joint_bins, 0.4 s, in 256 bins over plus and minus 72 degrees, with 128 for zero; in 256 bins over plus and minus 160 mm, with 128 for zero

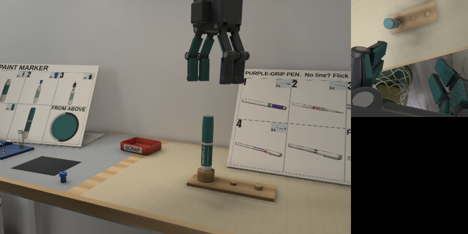R joints 166 -10 10 106 8 -59 10, 652 -62 251, 0 0 -100, -4 -100 0, 83. Torso joints 405. Camera 272 -453 269, 59 79 -18, 81 -59 2

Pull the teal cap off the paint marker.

125 129 133 124 124 127 157 135 128
